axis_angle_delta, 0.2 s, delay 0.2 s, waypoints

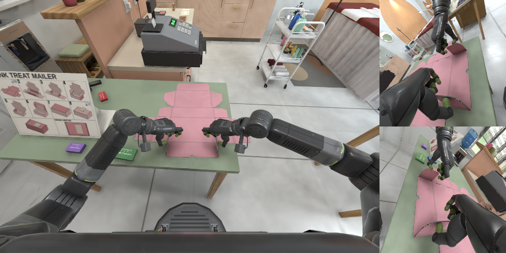R 406 -107 63, 5 9 -99, 51 85 10, 24, tips 21 22 104, 16 77 108, 6 44 74, -10 40 66, -21 39 59. L 408 82 65, 5 -9 -99, -48 87 -11, 25, tips 20 -20 105, 16 -77 107, 6 -44 74, -10 -40 66, -21 -39 60. Base. Head 0 52. Camera 78 0 601, 60 0 -80, 0 -100 0

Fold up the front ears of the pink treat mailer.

right position: 0.2 3.6 -1.4; rotation: 0.89 -0.41 -0.21 7.3; gripper: 3.0; thumb: -0.3 -0.7 0.2; index: 0.0 0.0 0.0; middle: 0.0 0.0 -0.1; ring: 0.0 0.0 -0.1; little: 0.0 0.0 0.1
left position: 0.0 -3.6 -1.5; rotation: -0.89 -0.41 0.21 7.3; gripper: 2.9; thumb: -0.4 0.6 0.0; index: 0.0 0.0 0.0; middle: 0.0 0.0 -0.1; ring: 0.0 0.0 -0.1; little: 0.0 0.0 0.0
base: 0.0 -0.1 0.0
head: 0.9 -0.5
